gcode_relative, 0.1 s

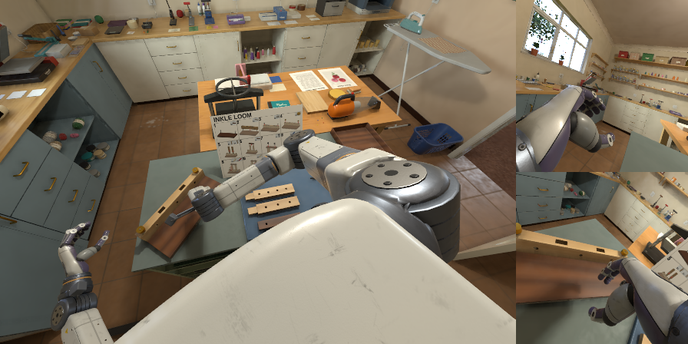R 463 -27 967, 4 12 -99, 99 -10 3, 54, tips 15 12 124, 24 81 125, 6 81 125, -10 40 66, -21 40 59. L 581 290 1006, 68 -67 -31, -70 -46 -55, 46, tips 15 -16 124, 20 -77 125, 4 -77 125, -13 -78 121, -28 -80 109. Base. Camera 107 -43 1610, 45 -34 -83, -61 -79 0

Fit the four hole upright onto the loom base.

T1 G91 G1 X-7.4 Y-25.1 Z-3.3 A1.1 B0.3 C-1.8 S53.9
T2 G91 G1 X0.0 Y0.0 Z0.0 A0.0 B0.0 C0.0 S46.3
